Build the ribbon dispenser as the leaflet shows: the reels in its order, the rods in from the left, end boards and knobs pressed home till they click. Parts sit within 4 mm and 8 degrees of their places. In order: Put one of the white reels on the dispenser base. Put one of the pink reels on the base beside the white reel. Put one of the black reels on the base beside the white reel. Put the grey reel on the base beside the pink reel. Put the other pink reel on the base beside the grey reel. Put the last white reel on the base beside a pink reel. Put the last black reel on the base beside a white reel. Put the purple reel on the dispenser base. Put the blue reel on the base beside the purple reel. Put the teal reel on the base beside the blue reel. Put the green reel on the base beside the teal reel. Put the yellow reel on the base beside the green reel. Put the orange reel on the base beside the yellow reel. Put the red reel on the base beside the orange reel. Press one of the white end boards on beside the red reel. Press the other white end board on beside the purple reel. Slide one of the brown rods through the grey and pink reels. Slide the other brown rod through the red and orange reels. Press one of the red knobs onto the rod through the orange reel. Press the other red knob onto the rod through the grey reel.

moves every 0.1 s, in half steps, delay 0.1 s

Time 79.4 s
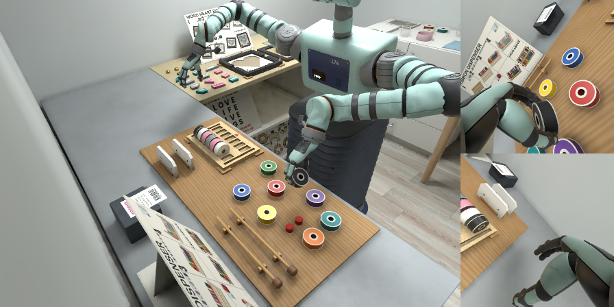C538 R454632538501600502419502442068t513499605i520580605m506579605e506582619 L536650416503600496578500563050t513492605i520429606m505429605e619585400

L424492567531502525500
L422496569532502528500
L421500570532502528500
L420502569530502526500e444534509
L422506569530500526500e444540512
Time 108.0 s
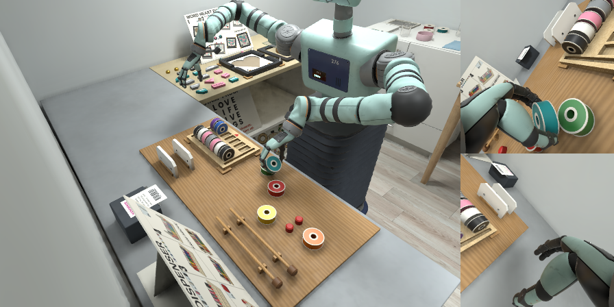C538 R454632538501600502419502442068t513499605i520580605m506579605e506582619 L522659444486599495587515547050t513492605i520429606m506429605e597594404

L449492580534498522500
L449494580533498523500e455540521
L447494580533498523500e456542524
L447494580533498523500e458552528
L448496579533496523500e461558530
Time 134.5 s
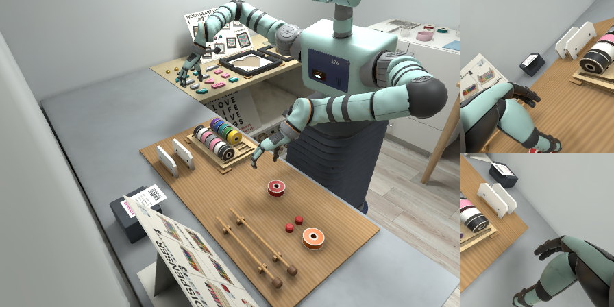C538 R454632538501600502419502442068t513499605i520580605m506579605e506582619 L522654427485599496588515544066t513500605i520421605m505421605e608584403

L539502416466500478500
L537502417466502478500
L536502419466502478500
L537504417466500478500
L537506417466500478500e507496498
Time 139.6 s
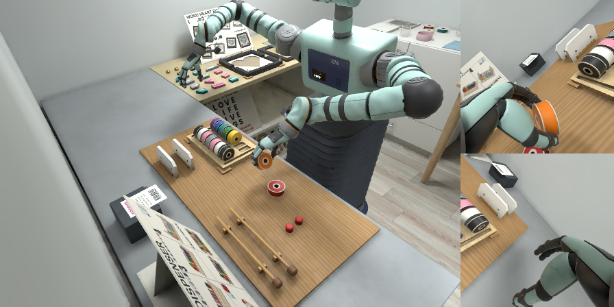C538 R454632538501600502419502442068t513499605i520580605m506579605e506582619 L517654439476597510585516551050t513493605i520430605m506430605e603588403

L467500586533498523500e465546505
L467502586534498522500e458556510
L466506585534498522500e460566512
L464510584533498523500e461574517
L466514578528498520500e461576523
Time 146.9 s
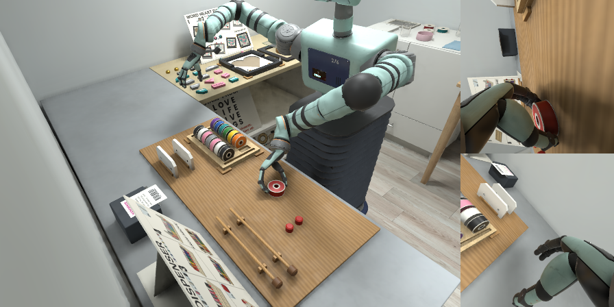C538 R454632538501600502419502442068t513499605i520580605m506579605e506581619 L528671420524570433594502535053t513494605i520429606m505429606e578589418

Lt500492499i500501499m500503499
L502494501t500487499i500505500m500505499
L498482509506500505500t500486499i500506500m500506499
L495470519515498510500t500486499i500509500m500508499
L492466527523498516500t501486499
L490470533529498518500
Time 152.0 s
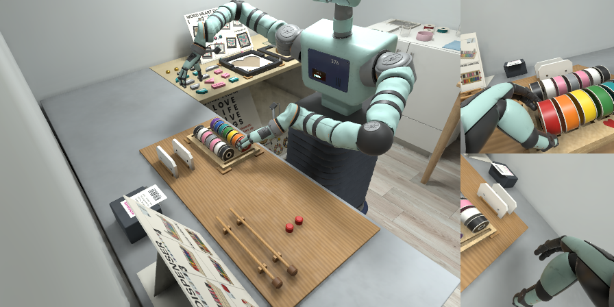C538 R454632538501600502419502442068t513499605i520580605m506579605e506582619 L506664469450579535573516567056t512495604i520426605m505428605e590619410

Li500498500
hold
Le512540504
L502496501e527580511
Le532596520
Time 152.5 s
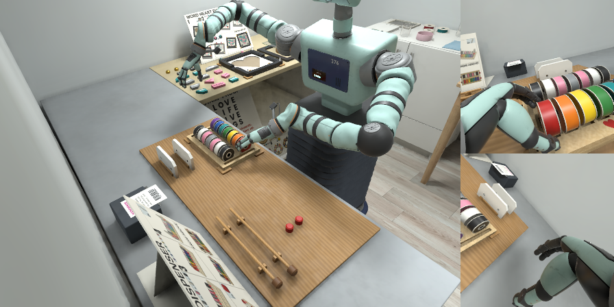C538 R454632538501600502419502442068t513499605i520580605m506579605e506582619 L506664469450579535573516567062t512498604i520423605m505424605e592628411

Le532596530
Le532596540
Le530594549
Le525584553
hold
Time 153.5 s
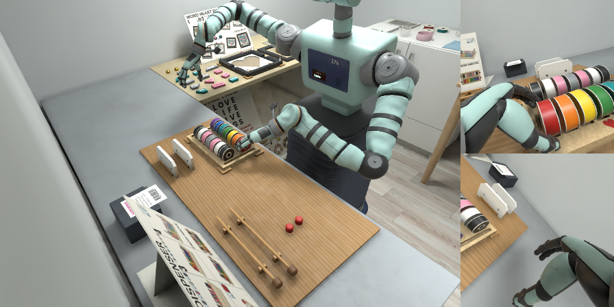C538 R454632538501600502419502442068t513499605i520580605m506579605e506582619 L506663469450579535573516567062t512498604i520423605m505424605e601653422

L517454460
L521460432t500499500
L523470413501500498500t500495500i500502500m500502500
L521480407504502498500t500498500
L520486404t500497500i500501500
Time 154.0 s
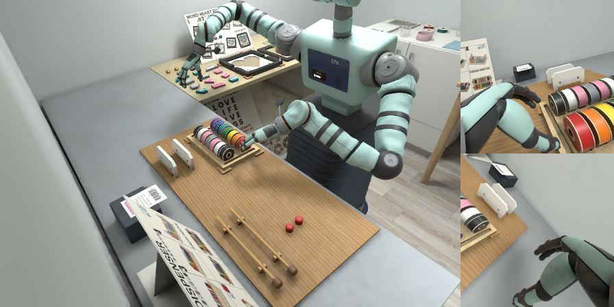C538 R454632538501600502419502442068t513499605i520580605m506579605e506582619 L511654453451579536573515567059t513496604i520424605m505425605e611644411

L522488405503502500500t500493500i500504500m500504500
L520490404504502498500t500496500i500505500m500504500
L519490402505504497500t500496500i500502500m500502500
L520492404505504497500t500499500i500501500m500502500
L520494404505504497500t500496500i500505500m500505500
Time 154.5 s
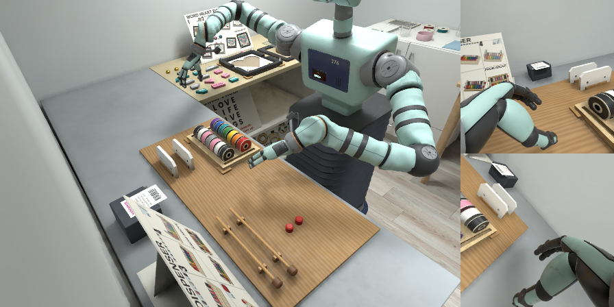C538 R454632538501600502419502442068t513499605i520580605m506579605e506582619 L516651426453579541575511565050t513491605i520429605m505429605e626632403

L519496405507504495500i500505500
L517496404507504498500i500505500m500504500
L517498404505504497500t500497500i500501500
L519500405505502497500t500492499i500503500m500504499
L519502405504502498500t500499500i500501500m500502500
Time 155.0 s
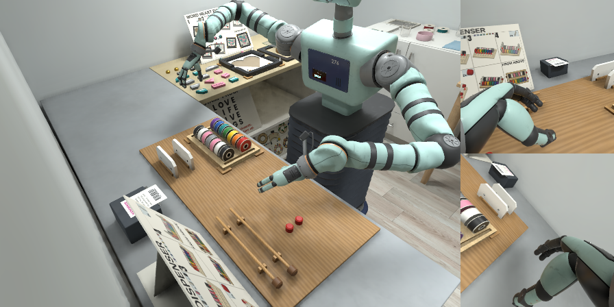C538 R454632538501600502419502442068t513499605i520580605m506579605e506582619 L521651397458577548578504562039t513486604i520434605m505434605e630625401

L518504407501502498500t500501500m500501500
L517508411501502498500m500499500
L516512418
L515516436m500499500
L510518455t500501500
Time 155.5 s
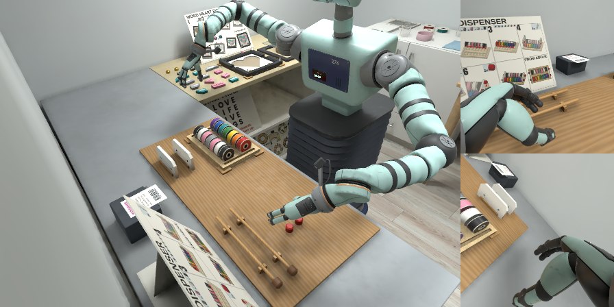C538 R454632538501600502419502442068t513499605i520580605m506579605e506582619 L525655374460576550579502561039t513486604i520435605m505435605e625627401

L506510477498500499500
hold
hold
hold
hold
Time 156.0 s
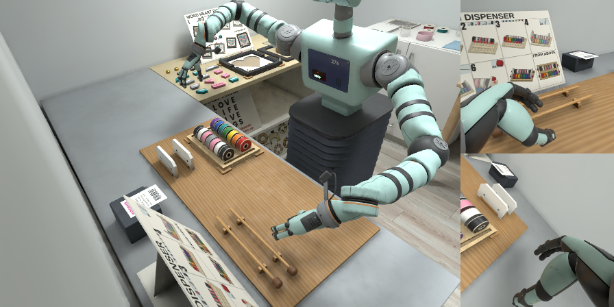C538 R454632538501600502419502442068t513499605i520580605m506579605e506582619 L526656371460577550579502561040t512487604i520435605m505435605e623627402

hold
L502496504
hold
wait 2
R501496498 L502498501
R495496491500498503500
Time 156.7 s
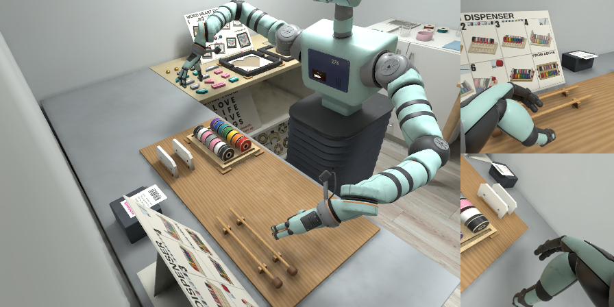C538 R454632537501600502419502442068t513499605i520580605m506579605e505582619 L526656371460577550579502561040t512487604i520435605m505435605e623627402

R484494472501496506500
R473492450499494507500
R464490430500494510500
R458490411498494512500e436548426
R459490394496494512500e435560408
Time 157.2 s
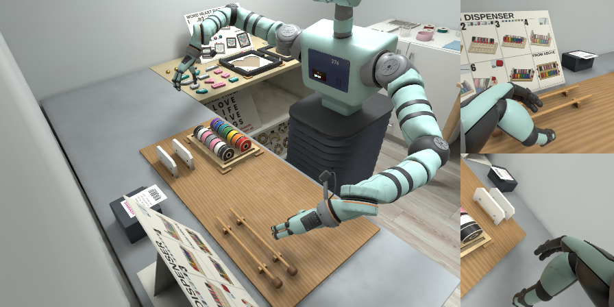C538 R446630522494600502422496437068t513499605i520580605m506579605e494590607 L526656371460577550579502561040t512487604i520435605m505435605e623627402

R464494382496496512500e441568394
R471500375494500511500e451572382
R483508374493502505500e464576372
R496518377494504501500e479576369
R510528385497506498500e496572369
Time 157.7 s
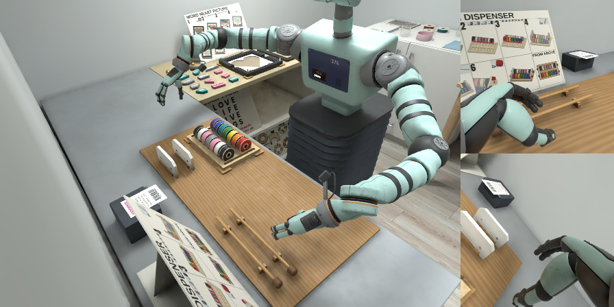C538 R438631492490599498423491437068t513499605i520580605m506579605e482608575 L526656371460577550579502561040t512487604i520435605m505435605e623627402

R522536395499506494500e510566375
R531542410502506491500e520558388
R534542425503504490500e526548403
R534536441505504491500e528536426
R531530461504504495500e524526445
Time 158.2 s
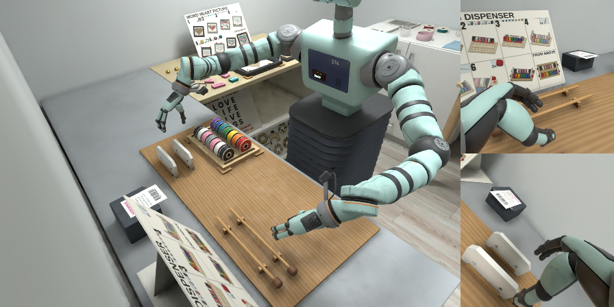C538 R446643465499600501419500441068t513499605i520580605m506579605e487621548 L526656371460577550579502561040t512487604i520435605m505435605e623627402

R521516481502502497500e515516468
R509504495
hold
R500498503
hold
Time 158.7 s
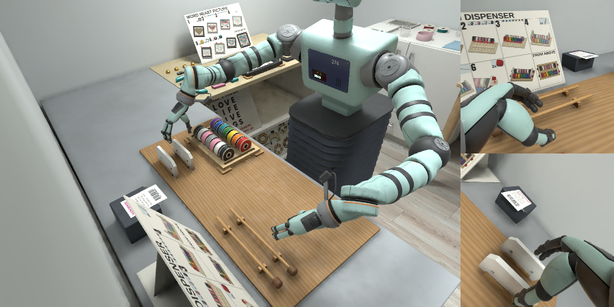C538 R448646462501600502419502442068t513499605i520580605m506579605e489624544 L526656371460577550579502561040t512487604i520435605m505435605e623627402

hold
hold
R501496506
hold
R501498506
hold
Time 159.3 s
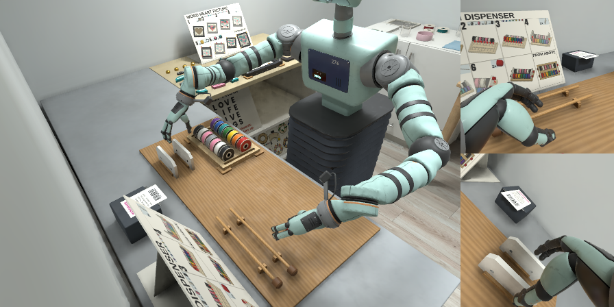C538 R448646462501600502419502442068t513499605i520580605m506579605e488624545 L526656371460577550579502561040t512487604i520435605m505435605e623627402

hold
hold
R502506504t500504500i500496500m500495500
R502514504t500510500i500490500m500490500
R502518504t500511500i500489500m500488500
R502518504t500510500i500489500m500488500
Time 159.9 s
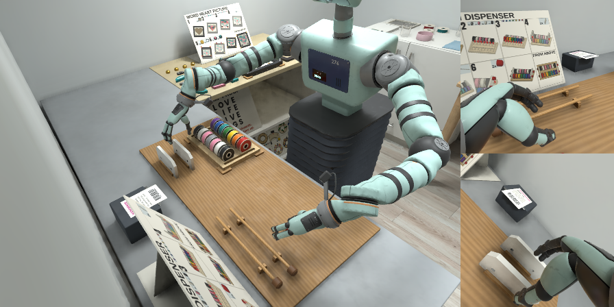C538 R448649462501600502419502442052t513507605i520572606m506571606e489625545 L526656371460577550579502561040t512487604i520435605m505435605e623627402

R502512504t500510500i500490500m500495500
Ri500495500m500494500
Rt500503500i500496500
R500496503t500499500m500499500
Rt500503499i499496499m500498499
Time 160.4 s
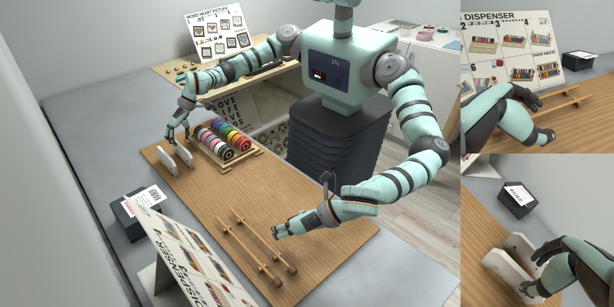C538 R448651462501600502419502442035t513515605i520562606m506563606e489626546 L526656371460577550579502561040t512487604i520435605m505435605e623627402

Rt500502500i500499500m500499500
R500500503t500504499i500498499m500497499
R502514501497498500500t500501500i500501500m500499500
R502530501t500505499i500497499m500498499
R502534501t500501500i500499500m500499500
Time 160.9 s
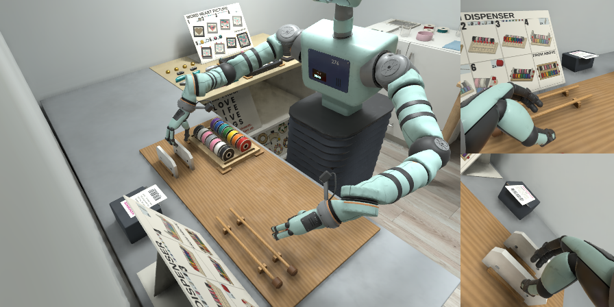C538 R448654462500600501419501441030t513518604i520560605m506561605e489628546 L526656371460577550579502561040t512487604i520435605m505435605e623627402

R500532503t500504500i500496500m500496500
R500522503
R500512503t500503501i500497501m500496501
R500504503t500503500i500497500m500496500
Rt500504500i500496500m500496500
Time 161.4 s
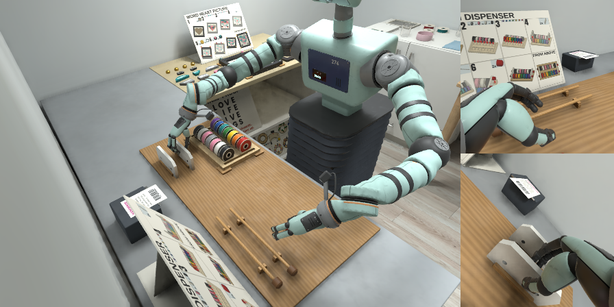C538 R448660462501600501419501441021t513523605i520556605m505556605e490631546 L526656371460577550579502561040t512487604i520435605m505435605e623627402

Rt500504499i500498499m500498499
Rt500501500i500499500m500498500
Rt500504500i500496500m500496500
Ri500497501
Ri500496500m500496500
Rt499504500i500495500m500495500
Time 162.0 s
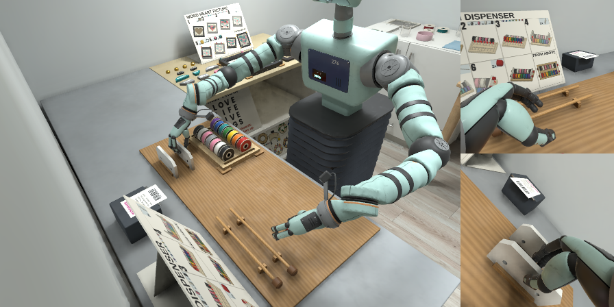C538 R448660462501600501419501441010t513528604i520551605m505550605e490631546 L526656371460577550579502561040t512487604i520435605m505435605e623627402

Rt499504500i500495500
Rt500499500i500495500m499500500
Rt500504499i499499499m500499499
Rt501509497i499497498m500497498
Rt501515495i498496498m500494498
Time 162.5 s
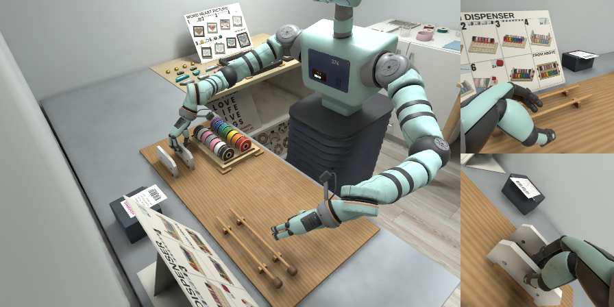C538 R448660462501600501419501441007t513529605i520548605m505548605e490631546 L526656371460577550579502561040t512487604i520435605m505435605e623627402

Ri499494498m499494497
Rm499493497
R502490504
R502478504
R500462503
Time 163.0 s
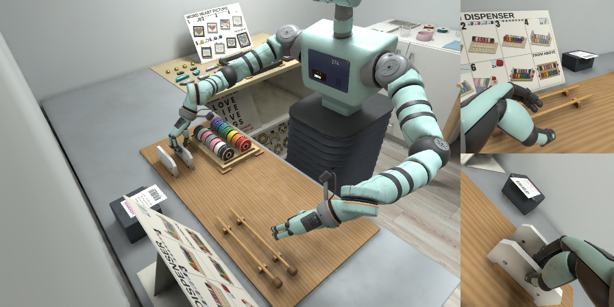C538 R448659462500600501419501441005t513530604i520548605m505548605e490630546 L526656371460577550579502561040t512487604i520435605m505435605e623627402

R503448502
R509442502503492500500
R516442500504482501500
R525448497506472502500
R535456495506464502500
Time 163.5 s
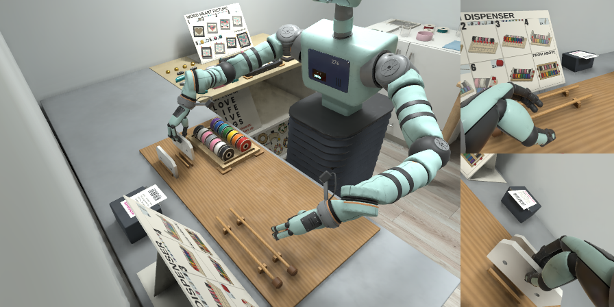C538 R450646462500600503425502434005t513530604i520548605m505548605e488624545 L526656371460577550579502561040t512487604i520435605m505435605e623627402

R543462494506462502500
R548468495507462501500
R551474494507462501500
R553480494506462502500
R553484494508462503500
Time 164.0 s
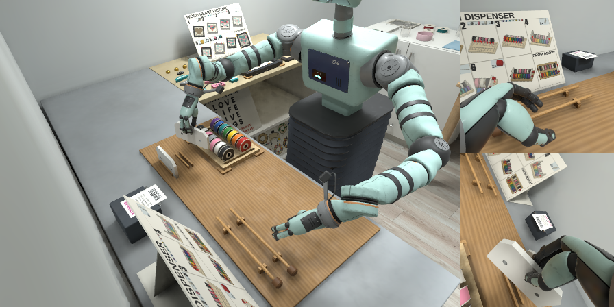C538 R463638459495599509453505412005t513530604i520548605m505548605e488622544 L526656371460577550579502561040t512487604i520435605m505435605e623627402

R555488492507462501500
R556492494507462501500
R556494494507462501500
R556496494507462501500
R556498494507462501500
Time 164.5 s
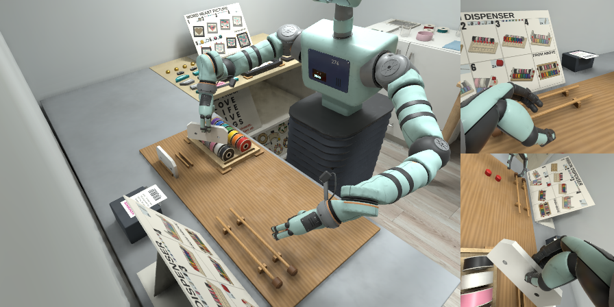C538 R479637457488598513491512401005t513530604i520548605m505548605e489621541 L526656371460577550579502561040t512487604i520435605m505435605e623627402

R555502495508462503500
R555504495506462502500
R555508495507462501500
R554512497507462501500
R551516500506464502500
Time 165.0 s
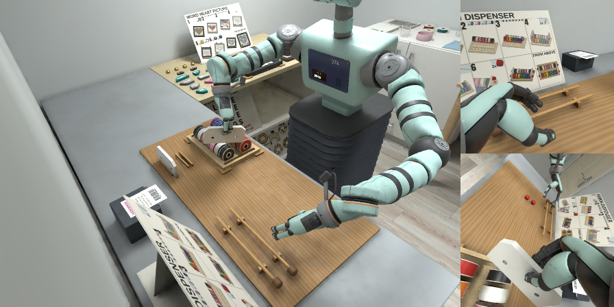C538 R492639455481597514523518404005t513530604i520548605m505548605e491622537 L526656371460577550579502561040t512487604i520435605m505435605e623627402

R549524503506464502500
R542530505507464501500
R532536508507466501500
R520538511504478501500
R507532513502490501500
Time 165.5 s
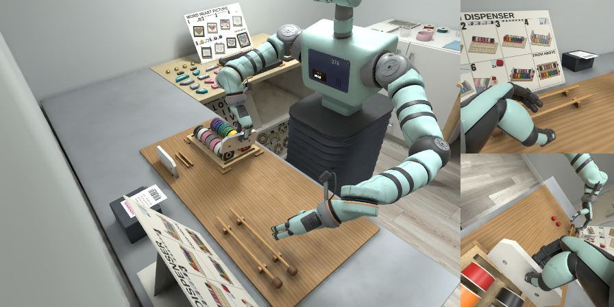C538 R503649456475596513553525419005t513530604i520548605m505548605e494628535 L526656371460577550579502561040t512487604i520435605m505435605e623627402

R501518508
hold
hold
hold
R501498506500498500500
R498502509500496497500
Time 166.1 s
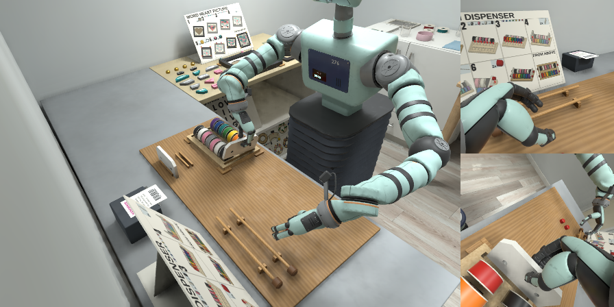C538 R504652457474596513554525420005t513530604i520548605m505548605e494629536 L526656371460577550579502561040t512487604i520435605m505435605e623627402

R497504510498496496500e505516504
R498504509
R499504507
R500504503
R503502502
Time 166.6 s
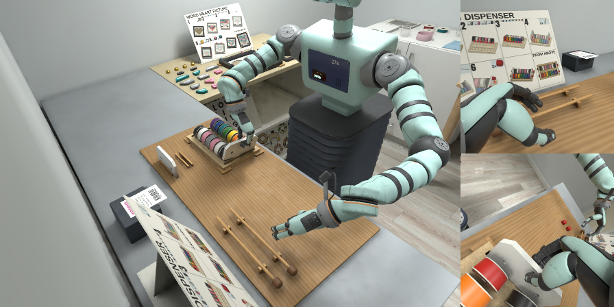C538 R503653458476596511556523421005t513530604i520548605m505548605e495632537 L526656371460577550579502561040t512487604i520435605m505435605e623627402

R504500501498500499500
R506498499495500496500
R503498505489498491500
R499498514482496488500
R496500518483498486500
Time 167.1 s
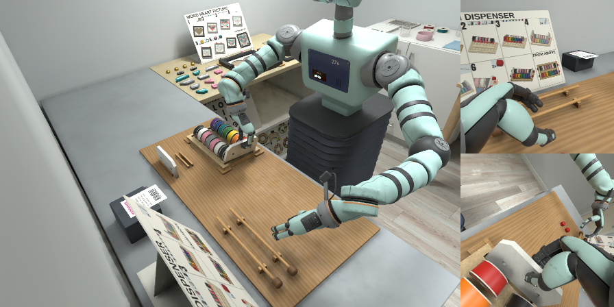C538 R504654458480598506558516420005t513530604i520548605m505548605e495636540 L526657371460577550579502561040t512487604i520435605m505435605e623627402

R496502515487498487500
R496504512490498487500
R495506506496500486500
R493506502501500486500
R492504501503500487500
